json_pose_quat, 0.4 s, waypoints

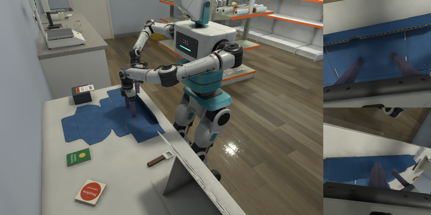R 362 -220 844, 23 57 -79, -13 82 55, 0. L 461 -102 795, 1 0 -100, 3 100 0, 100. Base. Camera 748 871 1522, -38 -72 -58, -88 47 -1
{"right": {"position": [0.362, -0.220, 0.844], "rotation": [0.130, -0.027, 0.946, 0.297], "gripper": 0.000}, "left": {"position": [0.461, -0.102, 0.795], "rotation": [0.003, 0.013, 1.000, 0.000], "gripper": 0.100}, "base": [0.000, 0.000, 0.000]}

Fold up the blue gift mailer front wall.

{"right": {"position": [0.364, -0.221, 0.840], "rotation": [0.129, -0.025, 0.946, 0.295]}, "left": {"position": [0.458, -0.102, 0.786], "rotation": [-0.001, 0.016, 1.000, 0.000]}}
